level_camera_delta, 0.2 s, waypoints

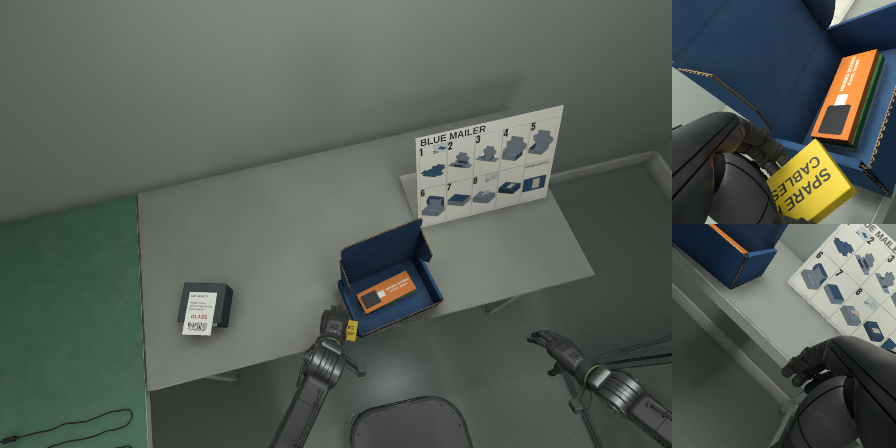R 481 1065 100, -11 99 5, -40 -9 91, 76, tips 13 -5 105, 18 84 105, 4 84 105, -10 84 102, -23 83 88. L -20 1031 167, 1 100 7, -18 8 -98, 44, tips 12 -8 105, 17 -64 105, 3 -65 105, -11 -65 102, -23 -60 92. Base. Camera 1947, -3 92 40, 100 3 0

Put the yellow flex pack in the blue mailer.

R499500500501499500499t500500500i500500500m499500500r500500500l500500500 L611501559501460500486t501469493i500516497m500509498r500505500l500500500 B499500500
